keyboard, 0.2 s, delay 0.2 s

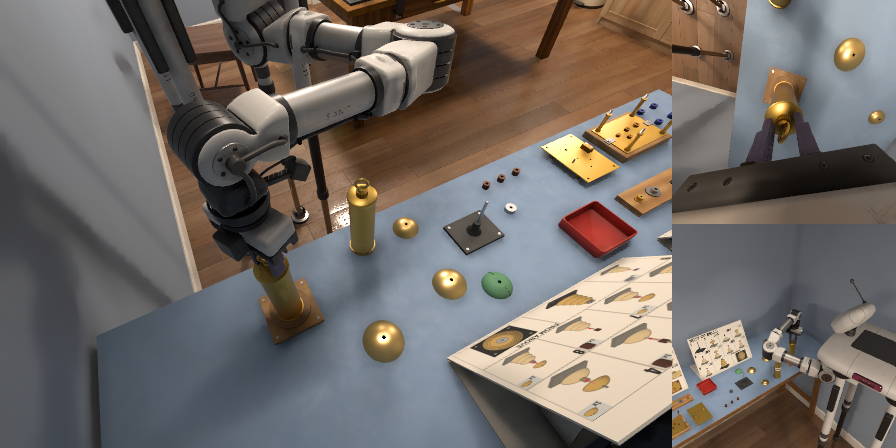R -130 426 247, 0 100 0, 82 0 -57, 28. Base. Camera 618, -6 81 59, 100 7 0

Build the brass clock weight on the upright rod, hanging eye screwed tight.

> q8 z7
